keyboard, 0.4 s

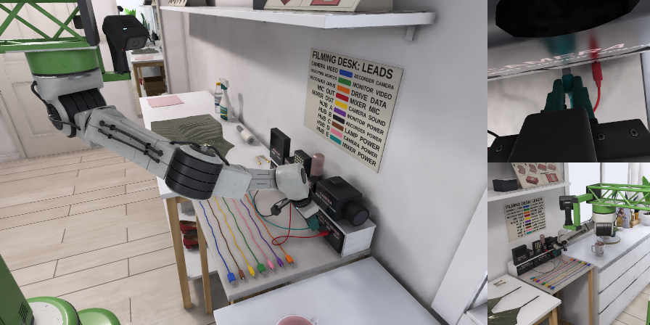R 222 642 744, 39 91 15, 35 0 -94, 15. Base. Camera 1492, 0 48 88, 100 1 0

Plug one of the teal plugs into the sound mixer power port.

> d6 w2 x15
